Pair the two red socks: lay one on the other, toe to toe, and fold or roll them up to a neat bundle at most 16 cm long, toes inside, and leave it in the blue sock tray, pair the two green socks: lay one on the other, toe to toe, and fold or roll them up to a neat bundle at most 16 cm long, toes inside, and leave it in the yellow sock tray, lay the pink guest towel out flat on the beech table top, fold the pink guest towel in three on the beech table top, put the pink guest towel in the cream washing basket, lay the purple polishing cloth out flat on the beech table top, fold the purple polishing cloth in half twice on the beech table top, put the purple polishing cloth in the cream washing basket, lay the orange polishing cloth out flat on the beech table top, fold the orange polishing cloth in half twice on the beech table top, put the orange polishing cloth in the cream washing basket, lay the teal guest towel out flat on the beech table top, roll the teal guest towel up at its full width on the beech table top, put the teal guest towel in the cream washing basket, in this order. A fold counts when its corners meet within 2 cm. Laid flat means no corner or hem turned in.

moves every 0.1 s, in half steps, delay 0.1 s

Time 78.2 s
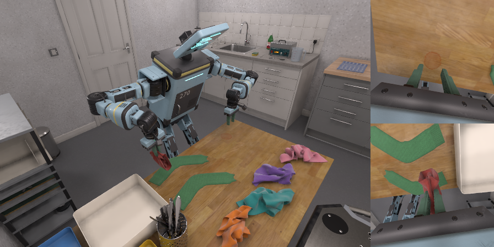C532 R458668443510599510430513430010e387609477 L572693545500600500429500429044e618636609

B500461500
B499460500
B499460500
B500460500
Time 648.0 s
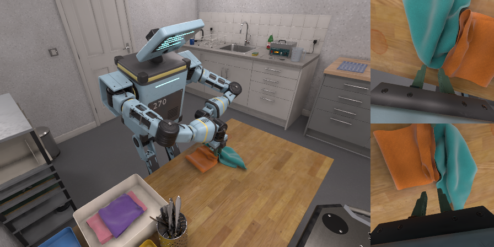C532 R541700476505599513574488566030e475628432 L527708516511599510427515433034e576638562

R492472474 L499448506492500509500
R494482483 L498468503494500506500
L497488501498500503500
hold
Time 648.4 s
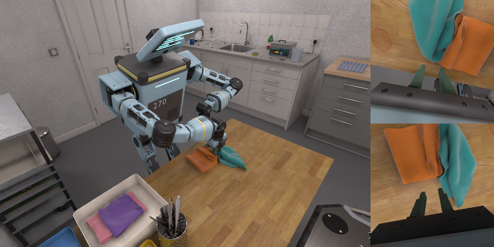C532 R539695472506599513574487566030e472625427 L527699517506600505426508433034e578633567

R500500500498500499500
R500500500
hold
R499500497500502500504 L501500498500502500504
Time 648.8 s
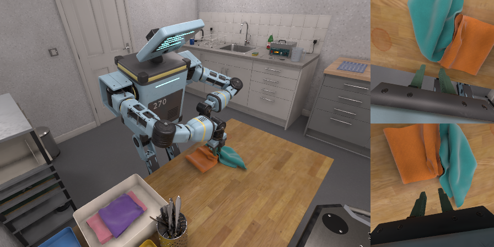C532 R539695472506599512574488566030e472624427 L527699517505600505426507433034e579633567

R493500492502516501500 L508498493500512500500e505486496
R488500484501530503500 L516496488499522502500
R482498478501536503500 L520494486501526503500
R479498476501538503500 L521494484501528503500
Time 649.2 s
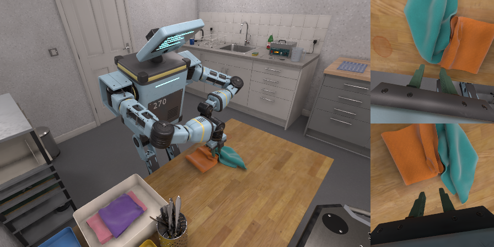C532 R538695469507599511583488554034e470624425 L529698515505600504419507441038e579631567

R477496475501538503500 L523492481501528503500
R472494477501540503505 L526494478501528503504
R467494477500540504500 L528494475501528503500
R465496477498538503503e472492472 L529494473499528502500
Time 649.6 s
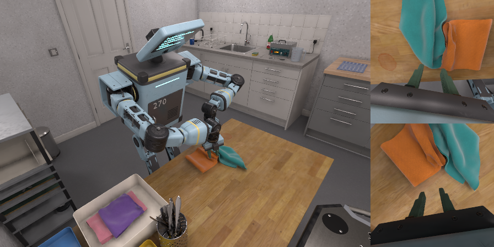C532 R532694464508599510595490528034e465625420 L534697511504600504409505459042e581627567

R461496480499538502500 L530496471499530502500
R455494481501538503505 L533496471501528503500
R452494486500538504500 L532496468501528503500
R449496492500538504500 L533496466499528502505e503480483
